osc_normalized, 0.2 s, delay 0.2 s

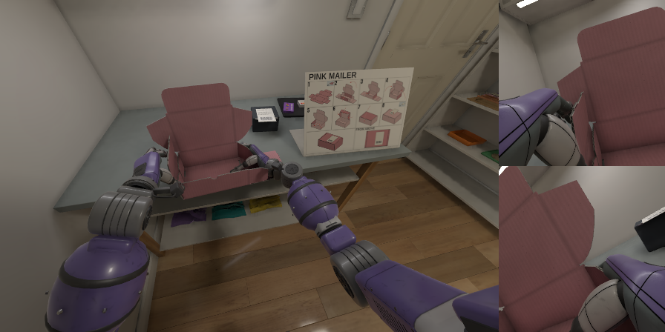R 643 -46 804, 19 94 -30, 96 -12 26, 96, tips 18 -9 123, 21 108 123, 4 107 125, -13 107 122. L 555 138 875, 55 -22 -81, -82 -32 -47, 96, tips 16 12 123, 21 -96 127, 4 -106 125, -12 -107 122. Base. Head -11 46. Camera 186 -16 1231, 68 -14 -72, -20 -98 0

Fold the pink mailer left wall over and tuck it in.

[0.000, 0.000, 0.000, 0.000, 0.000, 0.000, -1.00, 0.000, 0.000, 0.000, 0.000, 0.000, 0.000, 0.000, 0.000, 0.000, 0.000, 0.000, 0.000, -0.006, -0.047, 0.003, 0.180, 0.025, -0.076, -0.70, -0.010, 0.000, -0.002, 0.003, -0.010, -0.001, 0.000, 0.000, 0.000, 0.000, 0.000, 0.000, 0.000, 0.000, 0.000, 0.000, 0.000]
